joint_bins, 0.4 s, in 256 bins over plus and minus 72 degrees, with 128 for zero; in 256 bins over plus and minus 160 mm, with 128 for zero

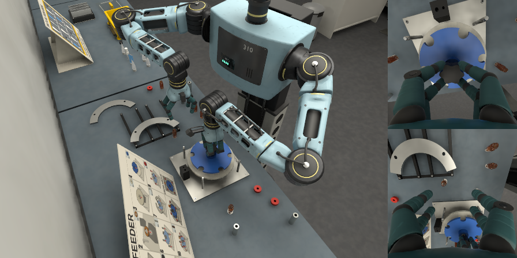R joints 84 53 -95 144 -101 88 112, 281 -134 1002, 0 0 -100, -94 34 -1, 69, tips 18 -43 131, 19 43 131, -19 43 131, -19 -43 131. L joints 58 33 -79 129 65 -101 151, 305 63 968, 0 1 -100, -49 -87 0, 20, tips 18 17 130, 19 -19 130, -19 -18 131, -19 16 131. Torso joints 778. Base. Camera 749 446 1753, -45 -48 -76, -72 70 -2

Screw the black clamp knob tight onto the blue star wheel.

128 128 128 128 128 128 128 159 128 128 128 128 128 128 128 128 128 128 128 128 127 128 127 127 127 129 127 13 128 128 128 128 128 128 128 128 128 128 128 128 128 128 128 128
